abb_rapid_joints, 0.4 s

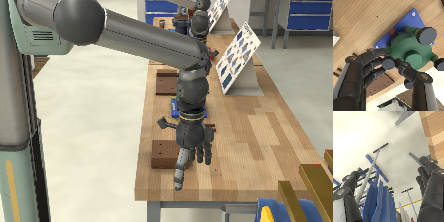R joints 104 66 -125 102 -66 2 61, 477 -413 191, 1 2 -100, 43 90 3, 122, tips 0 -71 144, 23 69 147, 0 69 147, -23 69 147. L joints 77 57 -92 75 -75 -4 153, 549 448 148, 0 0 -100, -71 -71 0, 22, tips 0 20 144, 23 -13 145, 0 -19 147, -23 -13 145. Torso joints 920. Base. Camera 415 -1407 806, 0 91 -41, 100 1 1
T_ROB_R: MoveAbsJ [104.3,65.6,-124.5,102.5,-66.4,1.9,60.8], vmax, fine, tool0;
T_ROB_R: g_MoveTo 122.3;
T_ROB_R: Set_thumb [0.0,-70.6,144.4];
T_ROB_R: Set_index [23.0,68.6,146.7];
T_ROB_R: Set_middle [0.0,69.3,147.1];
T_ROB_R: Set_ring [-23.0,68.7,146.7];
T_ROB_L: MoveAbsJ [76.9,57.0,-92.5,75.2,-74.9,-3.6,153.0], vmax, fine, tool0;
T_ROB_L: g_MoveTo 21.9;
T_ROB_L: Set_thumb [0.0,20.2,144.1];
T_ROB_L: Set_index [23.0,-13.5,144.6];
T_ROB_L: Set_middle [0.0,-19.4,146.7];
T_ROB_L: Set_ring [-23.0,-12.7,144.6];
Set_torso [919.7];
Set_base [0.0,0.0,0.0];

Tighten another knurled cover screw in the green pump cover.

T_ROB_R: MoveAbsJ [104.3,65.5,-124.5,102.4,-66.4,1.9,60.9], vmax, fine, tool0;
T_ROB_R: g_MoveTo 122.4;
T_ROB_R: Set_thumb [0.0,-70.5,144.5];
T_ROB_R: Set_index [23.0,69.4,147.1];
T_ROB_R: Set_middle [0.0,69.3,147.0];
T_ROB_R: Set_ring [-23.0,68.6,146.8];
T_ROB_L: MoveAbsJ [78.7,57.0,-94.9,75.6,-74.4,-2.6,139.0], vmax, fine, tool0;
T_ROB_L: g_MoveTo 6.1;
T_ROB_L: Set_thumb [0.0,-4.5,133.2];
T_ROB_L: Set_index [23.0,-4.4,141.7];
T_ROB_L: Set_middle [0.0,-0.7,139.7];
T_ROB_L: Set_ring [-23.0,-3.0,140.8];
Set_base [0.0,-0.1,0.0];
